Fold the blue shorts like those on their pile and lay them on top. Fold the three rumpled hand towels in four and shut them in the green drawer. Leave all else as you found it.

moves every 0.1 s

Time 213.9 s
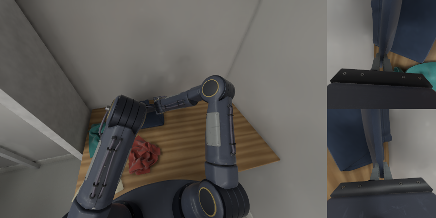C548 R494664406485571569485429569010e552570334 L440664395486571569515570431008e479568306 E488548

R502515486 L502515486
R503516487 L502515486
R503516487 L502516487
R503516488 L502517488e520523502
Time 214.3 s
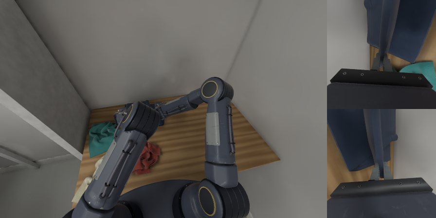C548 R495671401485571569485429569010e552573336 L441671390486571569515571431008e488575306 E488548

R502517488 L501517488
R502517488 L502518488
R502517489 L502517489
R501518490 L502519489
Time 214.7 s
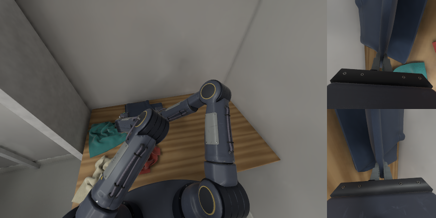C548 R496678397485571569485429569010e553578338 L442678386486571569515570431008e495584307 E488548

R501518491 L502518491
R502518491 L501519492
R502517493 L500517493
R500513495 L500513494
